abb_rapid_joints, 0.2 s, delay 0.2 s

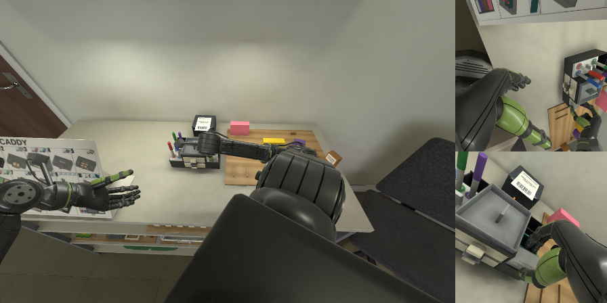R joints -4 54 -5 125 11 -101 84, 375 -439 84, 4 -7 -100, 47 -88 9, 36, tips 14 21 125, 24 72 126, 6 73 126, -10 41 63, -21 40 57. L joints 63 10 -65 74 92 -72 110, 464 -144 183, -43 -88 -20, -28 -8 96, 96, tips 15 12 123, 21 -106 124, 4 -106 125, -13 -107 122, -28 -104 102. Torso joints 451. Base. Head -58 47. Camera 65 -70 620, 36 -58 -73, -85 -53 0
T_ROB_R: MoveAbsJ [-4.1,53.8,-5.4,124.7,11.5,-100.7,83.7], vmax, fine, tool0;
T_ROB_R: g_MoveTo 36.1;
T_ROB_R: Set_thumb [14.3,21.3,124.5];
T_ROB_R: Set_index [23.7,71.9,125.6];
T_ROB_R: Set_middle [5.9,72.9,125.8];
T_ROB_R: Set_ring [-9.8,41.0,63.2];
T_ROB_R: Set_little [-21.3,39.6,57.1];
T_ROB_L: MoveAbsJ [63.5,10.1,-64.8,74.4,92.0,-72.4,110.0], vmax, fine, tool0;
T_ROB_L: g_MoveTo 96.0;
T_ROB_L: Set_thumb [15.0,12.0,123.1];
T_ROB_L: Set_index [21.1,-105.7,124.2];
T_ROB_L: Set_middle [4.0,-106.2,125.3];
T_ROB_L: Set_ring [-12.6,-106.9,121.5];
T_ROB_L: Set_little [-28.2,-104.4,102.2];
Set_torso [451.2];
Set_base [0.0,0.0,0.0];
Set_head [-58.0,47.0];

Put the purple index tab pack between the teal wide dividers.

T_ROB_R: MoveAbsJ [-2.2,55.5,-4.3,126.8,14.4,-104.0,83.3], vmax, fine, tool0;
T_ROB_R: g_MoveTo 36.5;
T_ROB_R: Set_thumb [14.5,21.1,124.6];
T_ROB_R: Set_index [23.7,72.0,125.6];
T_ROB_R: Set_middle [5.9,73.0,125.7];
T_ROB_R: Set_ring [-9.8,40.7,64.6];
T_ROB_R: Set_little [-21.3,39.5,58.4];
T_ROB_L: Set_index [21.1,-105.6,124.2];
Set_base [0.1,0.0,0.0];
